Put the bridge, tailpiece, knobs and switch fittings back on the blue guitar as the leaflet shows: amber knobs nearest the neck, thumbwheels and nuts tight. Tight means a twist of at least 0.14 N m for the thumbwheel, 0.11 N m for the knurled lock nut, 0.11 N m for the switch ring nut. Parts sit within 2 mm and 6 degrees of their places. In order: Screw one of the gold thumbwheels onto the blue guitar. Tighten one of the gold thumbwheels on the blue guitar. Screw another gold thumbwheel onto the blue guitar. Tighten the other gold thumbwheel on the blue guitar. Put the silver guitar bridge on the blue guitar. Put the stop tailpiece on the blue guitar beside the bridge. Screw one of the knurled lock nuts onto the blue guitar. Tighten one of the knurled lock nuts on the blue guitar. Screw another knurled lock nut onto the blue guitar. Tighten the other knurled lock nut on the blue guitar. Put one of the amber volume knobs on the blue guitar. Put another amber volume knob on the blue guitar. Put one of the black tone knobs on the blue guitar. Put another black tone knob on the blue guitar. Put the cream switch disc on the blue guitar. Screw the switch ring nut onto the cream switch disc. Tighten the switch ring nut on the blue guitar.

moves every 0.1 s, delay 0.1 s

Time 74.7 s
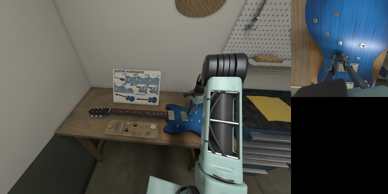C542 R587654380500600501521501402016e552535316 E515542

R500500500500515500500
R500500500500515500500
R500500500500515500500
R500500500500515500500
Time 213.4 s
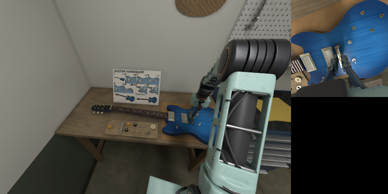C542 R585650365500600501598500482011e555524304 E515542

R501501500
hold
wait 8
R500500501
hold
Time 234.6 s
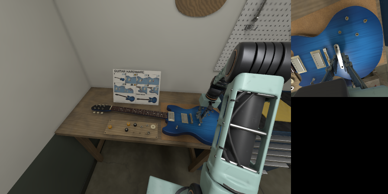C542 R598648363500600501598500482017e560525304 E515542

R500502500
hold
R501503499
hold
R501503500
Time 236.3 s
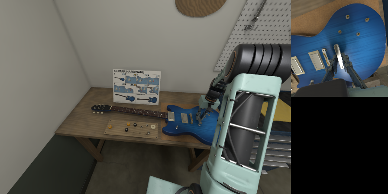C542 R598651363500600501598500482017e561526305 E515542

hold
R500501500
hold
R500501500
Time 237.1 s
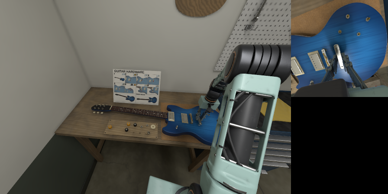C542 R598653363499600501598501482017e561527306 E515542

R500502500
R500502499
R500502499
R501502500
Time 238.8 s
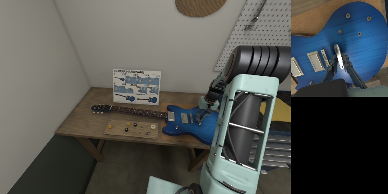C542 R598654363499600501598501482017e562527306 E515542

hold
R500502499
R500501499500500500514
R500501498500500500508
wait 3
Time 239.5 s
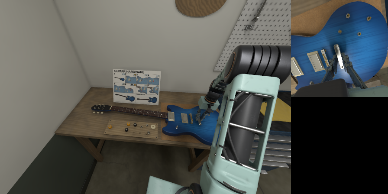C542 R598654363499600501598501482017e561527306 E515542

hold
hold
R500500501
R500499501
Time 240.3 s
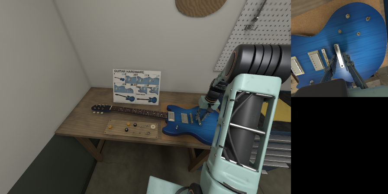C542 R598650363499600501598501482025e561526304 E515542

R500487501
hold
hold
R500500500
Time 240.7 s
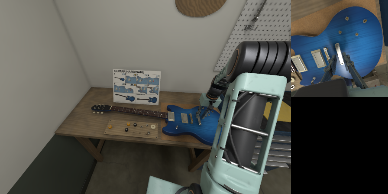C542 R598647363499600501598501482025e560525303 E515542

R500498500
R499490500
R496482500
R487484498
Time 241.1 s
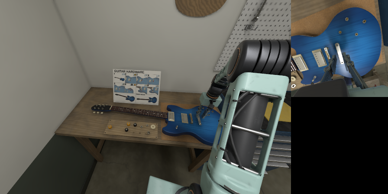C542 R597643363499600501598501482025e559523301 E515542

R479491497
R473495497499499500500
R470496497
R469498497500499500500
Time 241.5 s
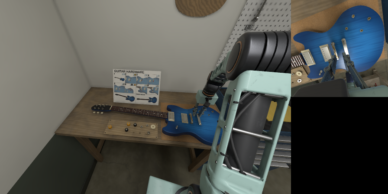C542 R586640362500600500599500483025e553519298 E515542

R467499498
R465499499
R463499499500499500500
R462501498
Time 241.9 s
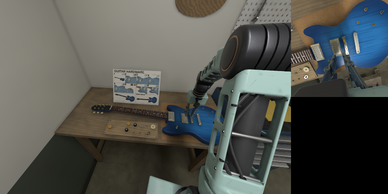C542 R571639361500600501599500484025e547516295 E515542

R460501498500499501500
R457501497499499501500
R456500496
R455499496500499500500
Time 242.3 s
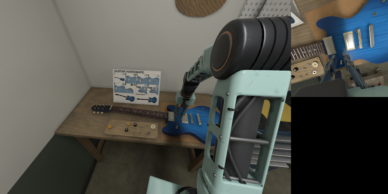C542 R552640360500600500599500485025e540514293 E515542

R456499497
R456500497500499501500
R457500497500499501500
R456501497500499500500
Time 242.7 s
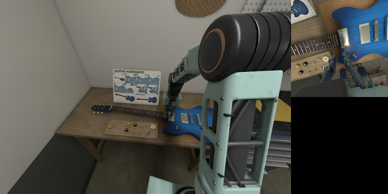C542 R533640359500600501599501487025e533513291 E515542

R456502498499498500500
R459504498
R463505497
R465507496
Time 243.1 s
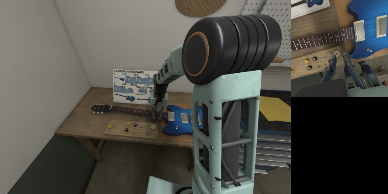C542 R515641358500600500599500488025e527515292 E515542

R469511496501499501500
R476518498
R484523499500499500500e486510511
R493525500
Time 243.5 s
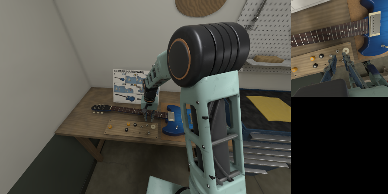C542 R504648357500600500599500489025e521518295 E515542

R499525500
R501525500
R500523500
R499514500
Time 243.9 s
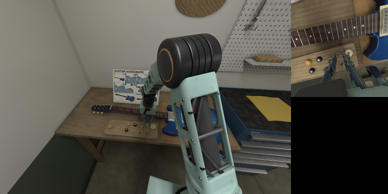C542 R504659357500600500599500490025e519523301 E515542

hold
R501500499
hold
hold
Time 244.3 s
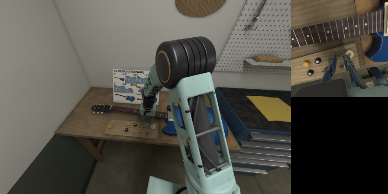C542 R504660357500600501599500490025e519523302 E515542

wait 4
R499501501500495500500
R499501501500489500500
R499501501500485500500
R498501501500483500500
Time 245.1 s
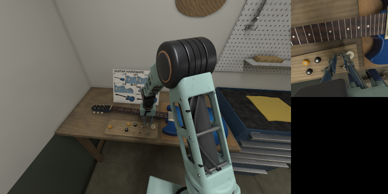C542 R504660357500600500600500501025e520523302 E515542

R498502501500481500500
R499503501500481500500
R499502501500482500500
R499502502500481500500
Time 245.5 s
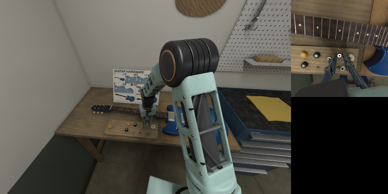C542 R503661357500600500596500528025e522524304 E515542

R499502502500481500500
R499502501500482501500
R500502501500483501500
R500502501500484500500
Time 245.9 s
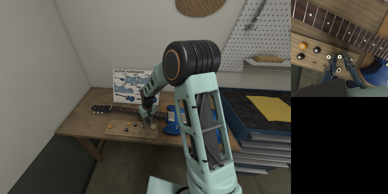C542 R503662358499600500584501554025e525525306 E515542

R499504501500490500500
R499505500
R500505500
R500504500
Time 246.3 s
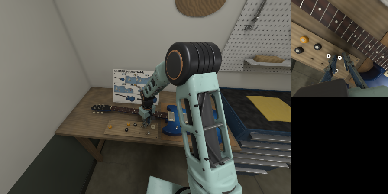C542 R503664358499600500577501563025e525526307 E515542

hold
R500501500
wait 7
R501501498
R503501497500500500490
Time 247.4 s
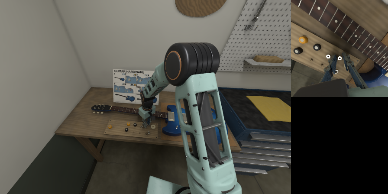C542 R503664358499600500577501563025e525526307 E515542

R503501497500500500490
R502501499500500500487
hold
hold
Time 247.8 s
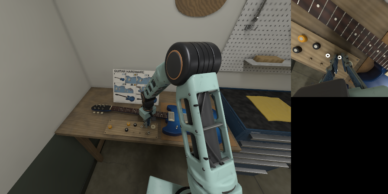C542 R504665357499600500577501563015e525526307 E515542

R500500500500500500495
R500500500500500500504
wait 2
R500497499
R500494499
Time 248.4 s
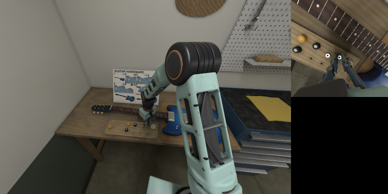C542 R504665357499600500577501563014e525525307 E515542

R500491499
R500488500
R500482501
R500477501
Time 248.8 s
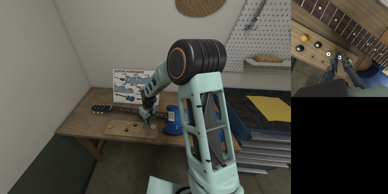C542 R504660357499600500577501563014e526523303 E515542

R500474500
R500473500
R504473501
R511474502
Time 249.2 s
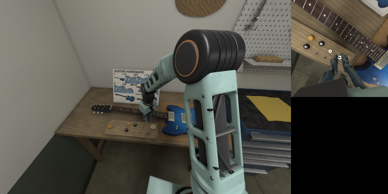C542 R504648357499600500577501563014e528518297 E515542

R521478505
R530483507
R536490507
R539495506
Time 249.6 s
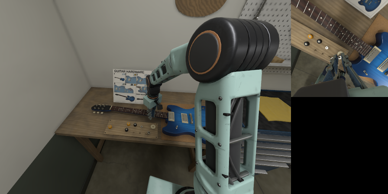C542 R514640359499600500577501563014e534515293 E515542

R541497506
R541497507
R542498507500500499500
R544498507
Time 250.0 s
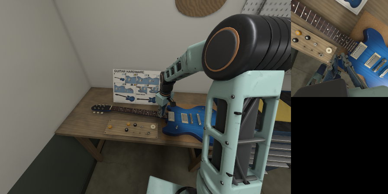C542 R532638362498600500577501563014e541514293 E515542

R547500507
R548502507
R548503507
R548503507
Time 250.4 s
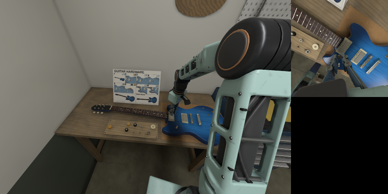C542 R552638365499600500577501563014e549516295 E515542

R546501507
R544500507
R542499506
R539499505
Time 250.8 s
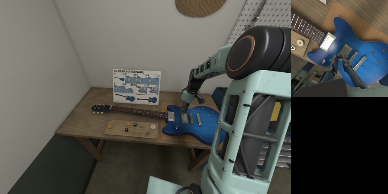C542 R572639368499600500577501563014e557519298 E515542

R537499505
R536501505
R534502505
R532504506
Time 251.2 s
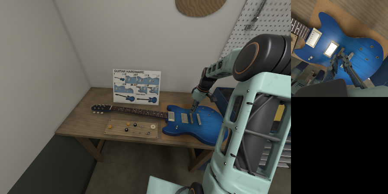C542 R588639370499600500577501563014e564523300 E515542

R529507507
R523512506
R514518504
R505521502
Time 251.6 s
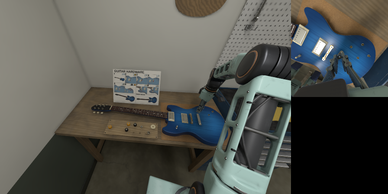C542 R600643372499600500577501563014e569529304 E515542

R500514500
hold
hold
R500500500
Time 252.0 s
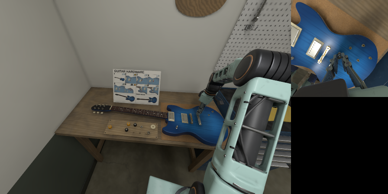C542 R600648372499600500577500563014e570530305 E515542

hold
hold
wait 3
R499500501
R498501502
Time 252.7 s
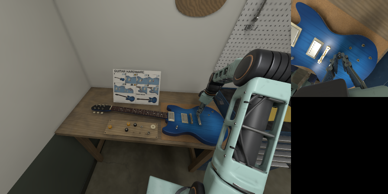C542 R600648373499600500577500563014e570530305 E515542

R498502502
R498501501
R499500501
hold
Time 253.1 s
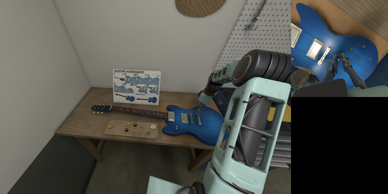C542 R599648373499600500577500563014e570530306 E515542

hold
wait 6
R500501499
R501501498
hold
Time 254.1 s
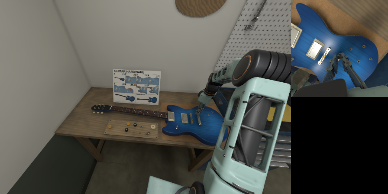C542 R599649373499600500577501563014e570530305 E515542

hold
R500500500
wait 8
R499501501
hold
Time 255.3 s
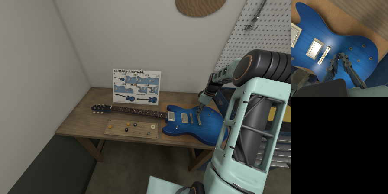C542 R600649373499600500577500563014e570531306 E515542

R499501500
R500501500
hold
R500501500
hold
R500502499
R500503499
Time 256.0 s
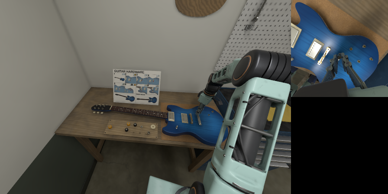C542 R599649373499600500577500563014e570531306 E515542

hold
R500502500
hold
R499501499
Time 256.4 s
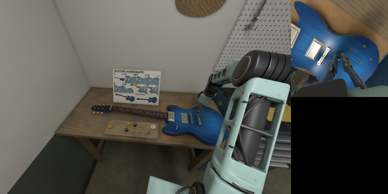C542 R600650373499600500577500563014e570531306 E515542

hold
hold
R499502499
hold
R500500500500500500500
hold
hold
R499500500
hold
hold
hold
R499500499
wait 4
R499500499499508501500
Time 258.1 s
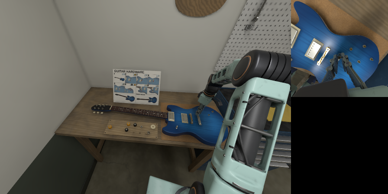C542 R600650373500600501577500563014e570531306 E515542

R500501499499518501500
R500501499500531500500
R499501499500544500500
R499501499500550500500
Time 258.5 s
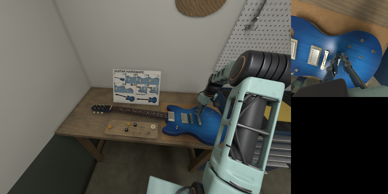C542 R600650373499600501597501524014e567531308 E515542

R499500499499551500500
R499501499499551500500
R500501499500552500500
R500501499500551500500
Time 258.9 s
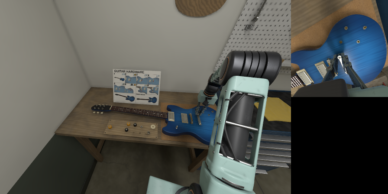C542 R599650373500600501587501451014e561532310 E515542

R500501499500551500500
R500501499500550500500
R500501499500551500500
R500501500499550500500
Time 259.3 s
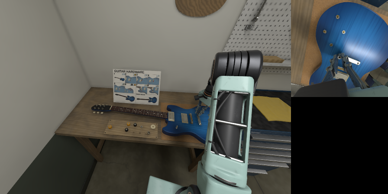C542 R599650373501600501529501404014e555533313 E515542

R499501500499550500500
R499501500500550500500
R499501500500551500500
R499501500500550500500
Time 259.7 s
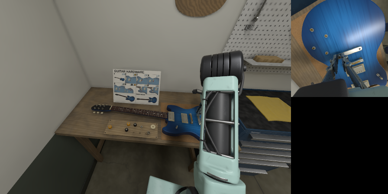C542 R600650374501600500456501410014e550535316 E515542

R499501500500551500500
R499501500500551500500
R499501500500550500500e483510509
R499501500500549500500
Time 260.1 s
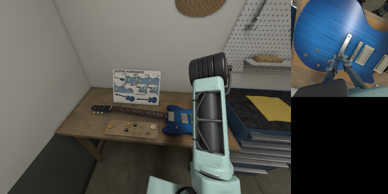C542 R600650373501600500406501466014e543538320 E515542

R499501500499548500500
R499501500499537500500
R500501500500524500500
R500501500500511500500
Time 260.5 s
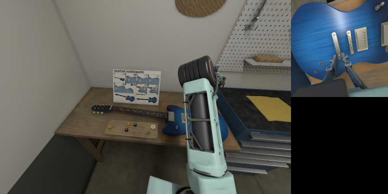C542 R600650373500600500402501521014e539541322 E515542

hold
hold
R500501500500500500500
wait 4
R500501500500500500514
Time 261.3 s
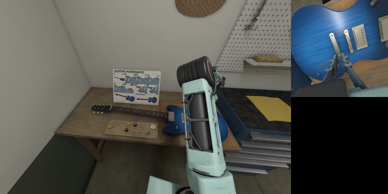C542 R600650373501600499403501524014e539542322 E515542

R500501500500500500507
hold
hold
R500499500500499500500
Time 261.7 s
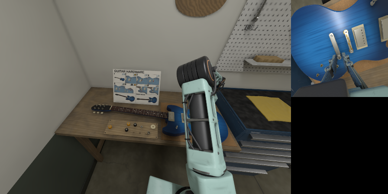C542 R600651373501600499403501524021e539542322 E515542

R500499500500493500500
R500499500500484500500
R501500500500469500500
R500501500500454500500
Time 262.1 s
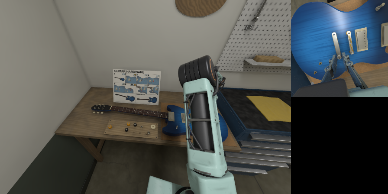C542 R600650373501600499400501499021e541540321 E515542

R500501499500447500500
R500499500500447500500
R501499500500447500500
R501500500500447500500
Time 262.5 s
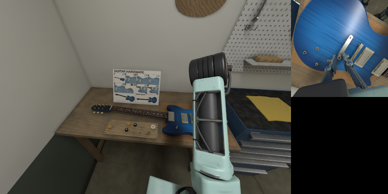C542 R600650373501600500431501427021e547536318 E515542

R500501500500447500500
R500500501500446500500
R500500500500446500500
R500500500500446500500
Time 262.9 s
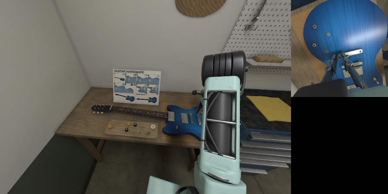C542 R600651373501600501505501400021e554534314 E515542

R500500500500446500500
R499500500500447500500
R500500500500447500500
R501499500499447500500e512499495
